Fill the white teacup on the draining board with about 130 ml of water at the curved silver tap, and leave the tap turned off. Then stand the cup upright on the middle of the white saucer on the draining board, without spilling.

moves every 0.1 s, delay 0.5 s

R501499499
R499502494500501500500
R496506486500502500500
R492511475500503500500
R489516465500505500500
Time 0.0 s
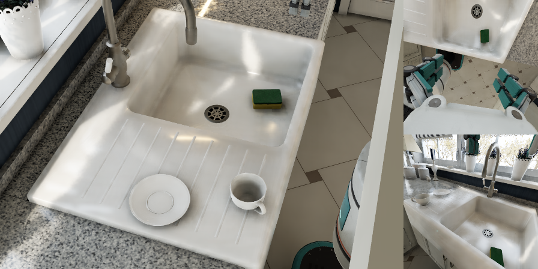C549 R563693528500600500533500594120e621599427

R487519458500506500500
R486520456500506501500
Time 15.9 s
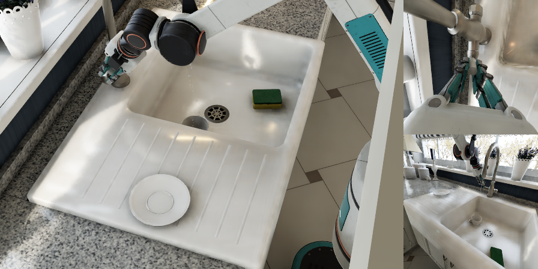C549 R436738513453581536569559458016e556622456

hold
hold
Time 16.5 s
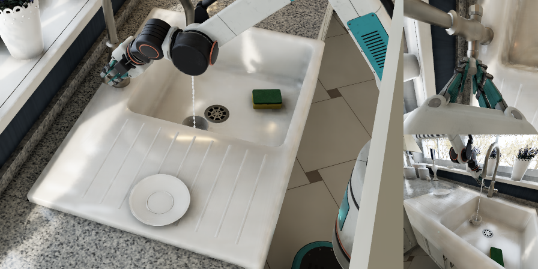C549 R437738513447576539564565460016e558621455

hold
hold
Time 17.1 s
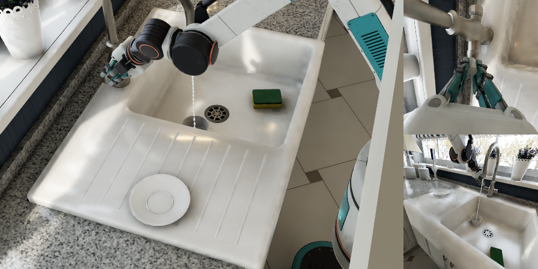C549 R437738513447576539564565460016e558621455

hold
hold
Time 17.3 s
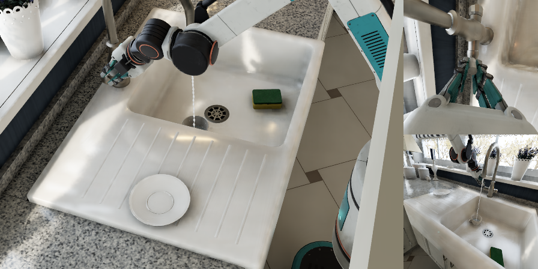C549 R437738513447576539564565460016e558621455

hold
hold
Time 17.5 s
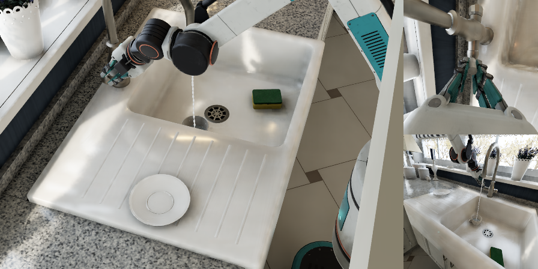C549 R437738513447576539564565460016e558621455

hold
hold
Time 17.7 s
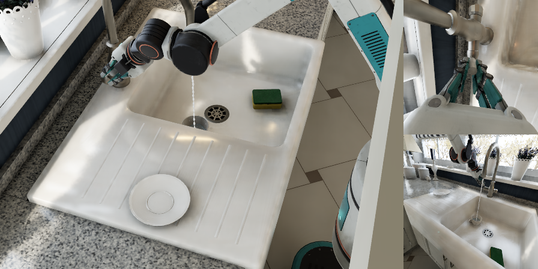C549 R437738513447576539564565460016e558621455

hold
hold
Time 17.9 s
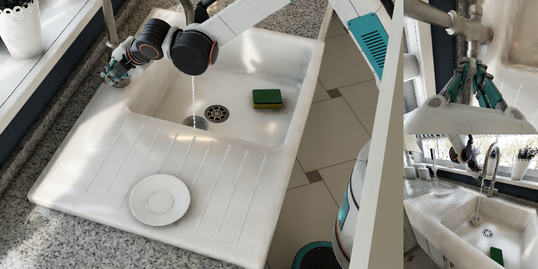C549 R437738513447576539564565460016e558621455

hold
hold
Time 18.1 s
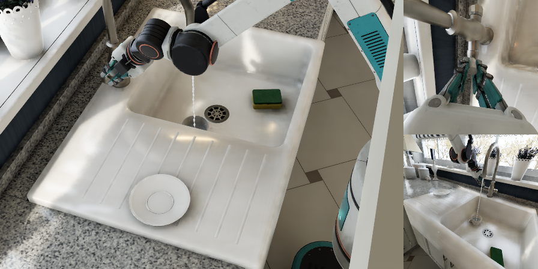C549 R437738513447576539564565460016e558621455

hold
hold
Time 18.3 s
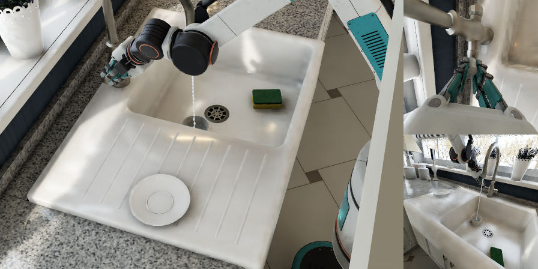C549 R437738513447576539564565460016e558621455

hold
hold
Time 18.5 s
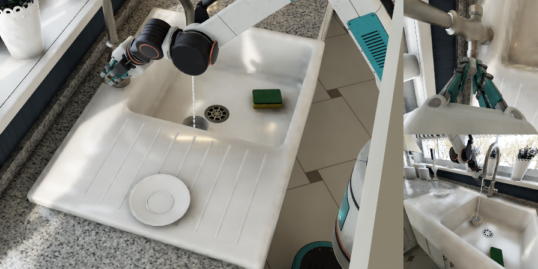C549 R437738513447576539564565460016e558621455

hold
hold
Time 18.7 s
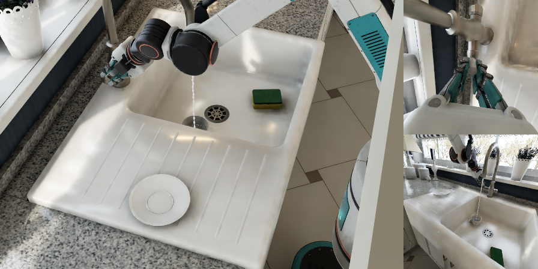C549 R437738513447576539564565460016e558621455

hold
hold
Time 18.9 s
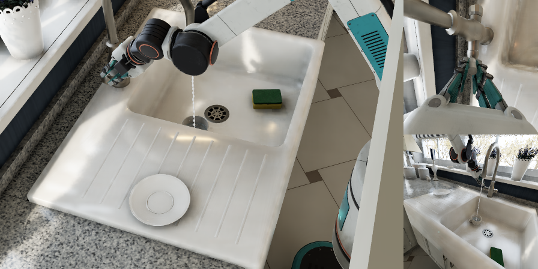C549 R437738513447576539564565460016e558621455

hold
hold
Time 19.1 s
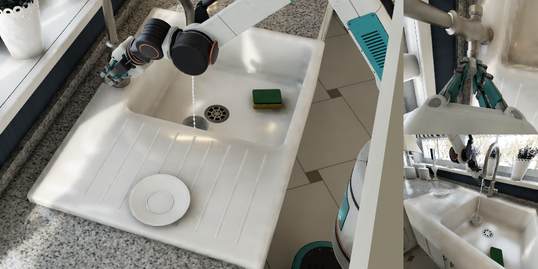C549 R437738513447576539564565460016e558621455

hold
R501498500499500498500
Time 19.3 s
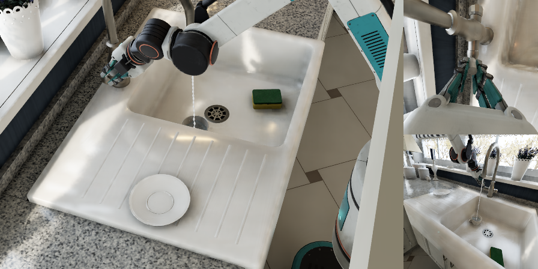C549 R437738513447576539564565460016e558621455

R500497501498500495500
R497496502496500489500
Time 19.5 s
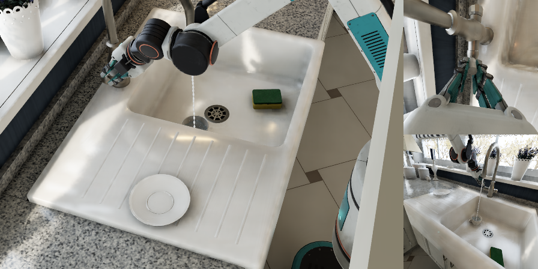C549 R437738513447576539564565460016e558621455

R494494503495500485500
R493494503494500483500
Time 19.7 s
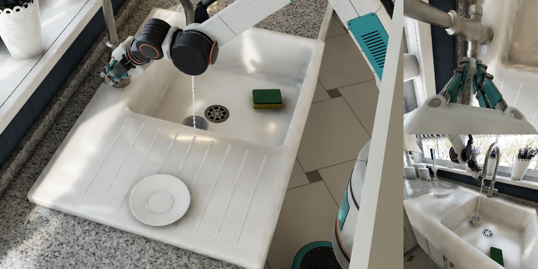C549 R437738513447576539564565460016e558621455

R493495503495500484500
R495496502496500487500
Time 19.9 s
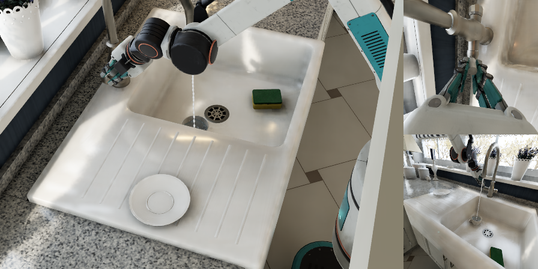C549 R437738513449577538566564460016e558621455

R496497502497500491500
R499498501498500495500
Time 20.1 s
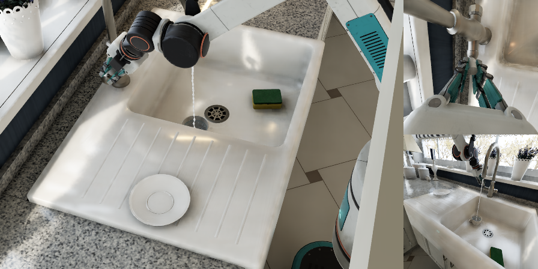C549 R436737513457583535572555458017e557622456

R500499501499500497500
hold
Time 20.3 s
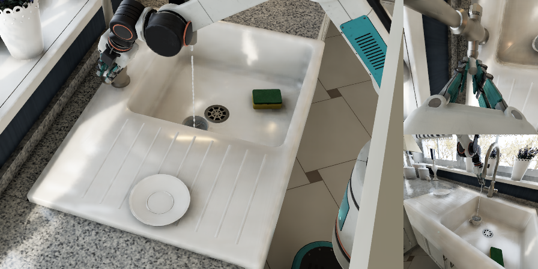C549 R434736514468589531578544455017e554624457

R500499501498501497529
hold
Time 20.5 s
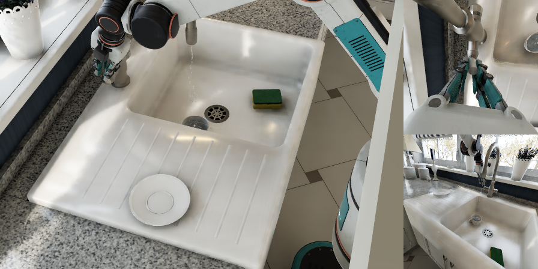C549 R432736515476593528582535454017e551627458

R500499501499500497500
hold
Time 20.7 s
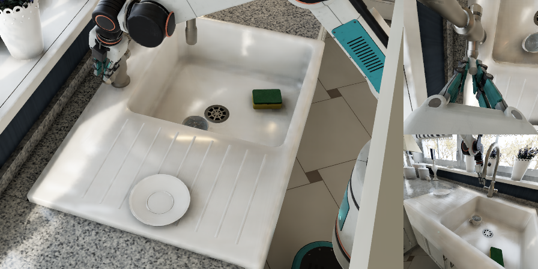C549 R432736515477593528582534454017e550629458

hold
hold
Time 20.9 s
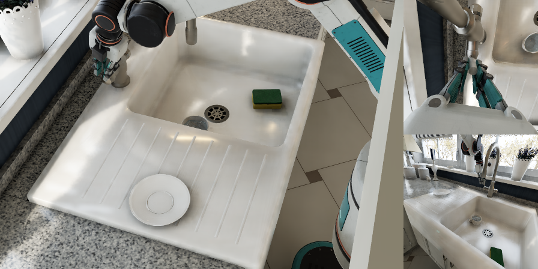C549 R432736515477593528582534454017e549629458

hold
hold
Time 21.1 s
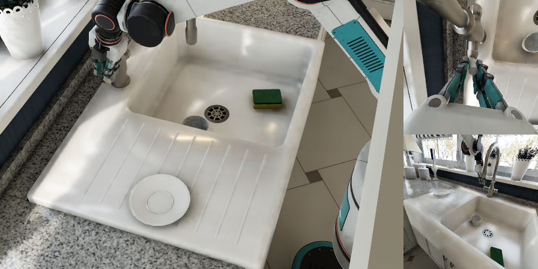C549 R432736515478594528582533454026e549629458

hold
hold
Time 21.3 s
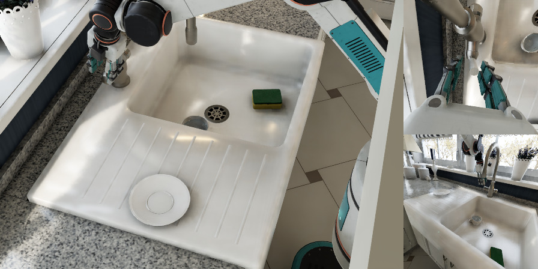C549 R432736515479594527583532454046e548630459

hold
R502498500
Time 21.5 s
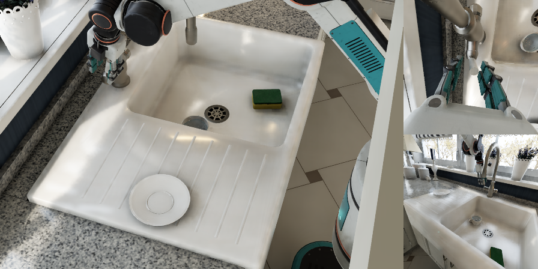C549 R432736515480594527583531454046e548630459

hold
hold
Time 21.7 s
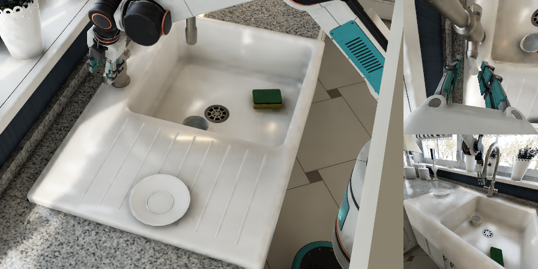C549 R432736515480594527583531454046e548630459

hold
R504489497500500501500
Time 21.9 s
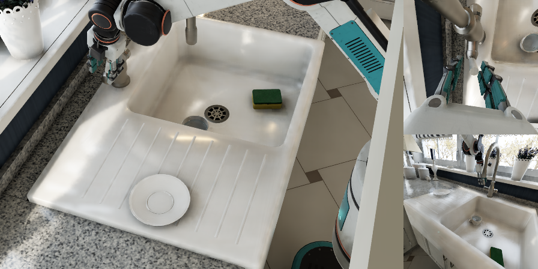C549 R432736515480594527583531454046e548630459

R508479494500500502504
R513470490501500503500
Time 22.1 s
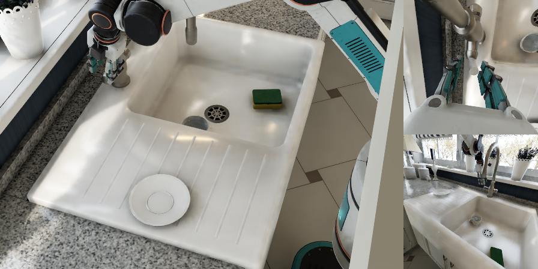C549 R432736515480594527583531454046e548630459

R518467487501498502507
R528477484500494500500
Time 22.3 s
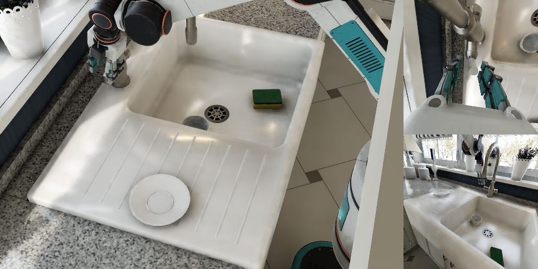C549 R432736515480594527583531454046e548630459

R536491483500491498507
R543501482499489497500
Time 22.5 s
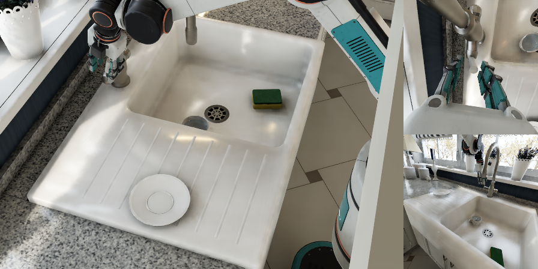C549 R433733514479594527583532454046e550629458

R548505481499487496508
R550507481499486495500
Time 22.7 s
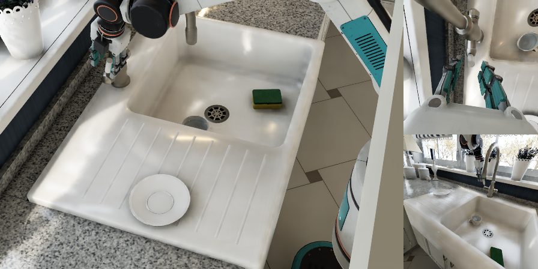C549 R436726511477593528582534454052e554624456

R551508481498486494508
R550508480498486495500
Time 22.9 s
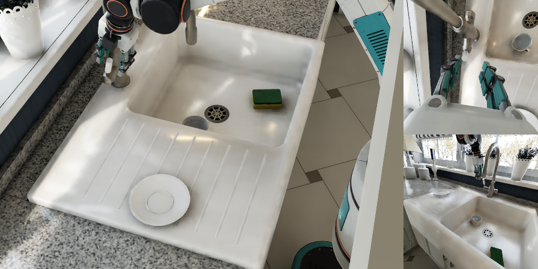C549 R443722508476593526585533459056e560619453

R550508481499486495508
R551510484499485494500
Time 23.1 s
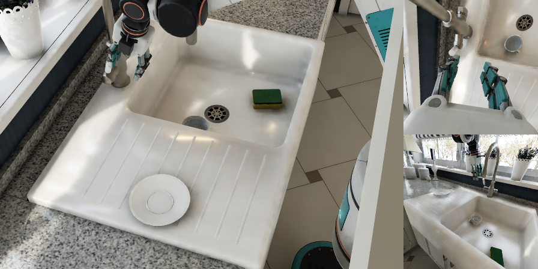C549 R452723503476594524589531467063e567614451

R551514488498484494507
R548519496498483493500
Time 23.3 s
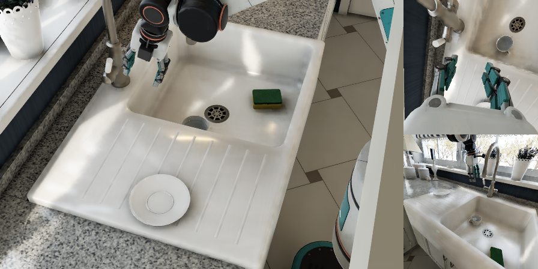C549 R463725499477595521593528477071e574610449

R544522505498483493506
R538527513498483494500
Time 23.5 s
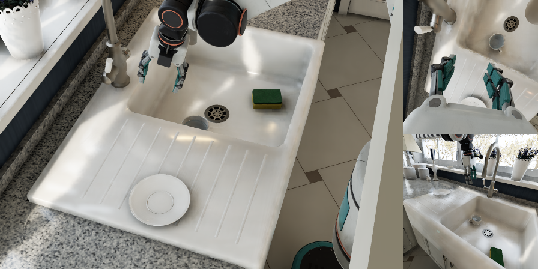C549 R474727494478596517596525487079e580607447

R533529519499484494503
R525526521499486494500
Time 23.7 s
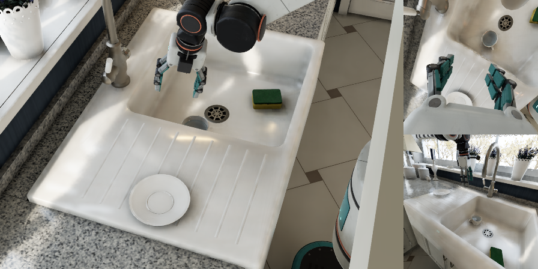C549 R485730490480597514598521498087e586604445

R519523522499488495504
R517528524499489495500
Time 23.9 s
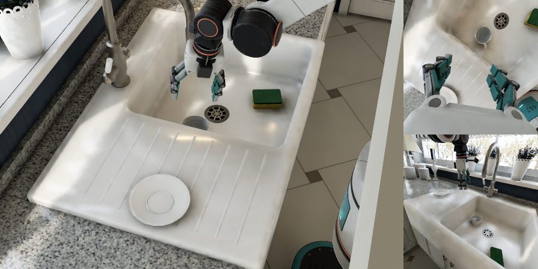C549 R495735490483598511598516511094e590603445

R518535525499488495500
R515541523499487495500
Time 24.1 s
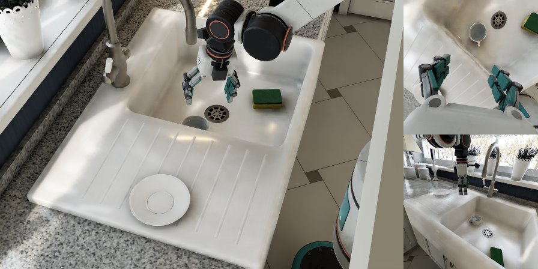C549 R503741493485599507596513523100e590604447

R511545518500487495500
R506549512500489496500
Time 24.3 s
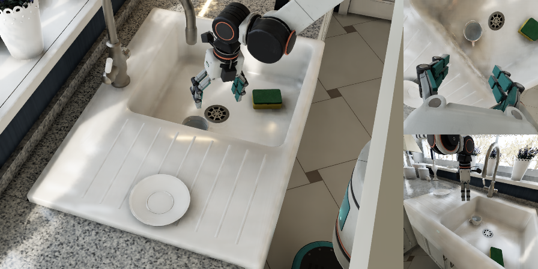C549 R508747497488599505594510533103e586605451

R500550509500491496505
R490547508500492497500
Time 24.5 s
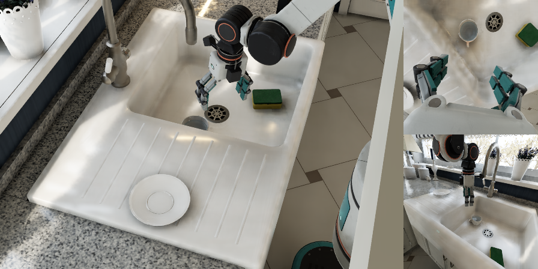C549 R512754503491600503591507541105e582608456

R479541509499493497500
R471529510499495498497
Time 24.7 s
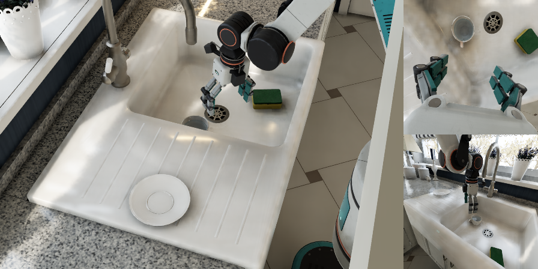C549 R515764508494600502586505550105e576613463

R467518510
R474508507500499500500
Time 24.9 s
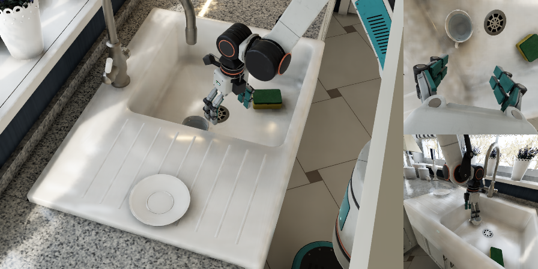C549 R515775510496600501582503557105e568620471

R484502504
R493499502
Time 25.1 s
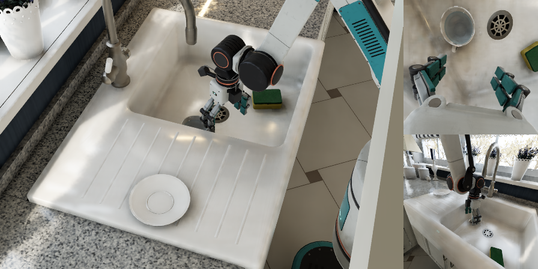C549 R512786512498600501578501562110e560629477

hold
hold
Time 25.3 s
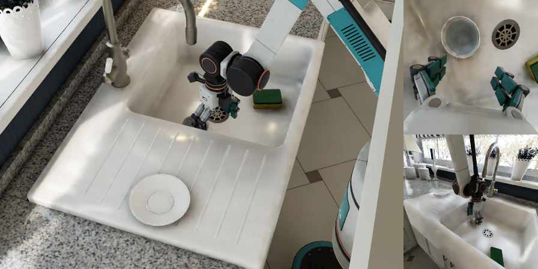C549 R505792515500600500576500565108e553636480

hold
R493503502
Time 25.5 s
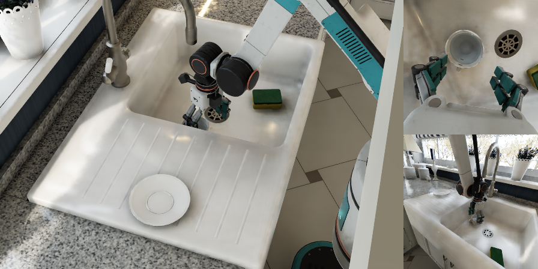C549 R500793516500600500576500565107e550640481

R486508504
R484516505
